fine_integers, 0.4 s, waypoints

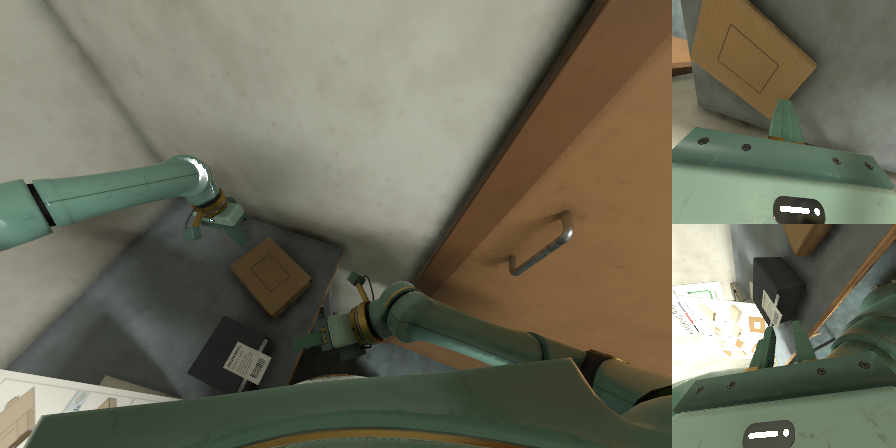R 214 43 919, -5 83 -56, 21 -54 -82, 25. L 474 206 900, -11 -19 -98, 42 88 -22, 0. Base. Head -5 54. Camera 118 -7 1432, 59 -5 -81, -9 -100 0
21443,4334,91927,-21482,-2617,-727,2485,47418,20615,89979,-6770,-29833,3195,0,0,0,0,-910,9398

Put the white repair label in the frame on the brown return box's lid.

18471,2338,94907,-17793,-61,99,2932,46923,18945,91646,-12462,-27042,4345,17,2,-5,0,-903,9396
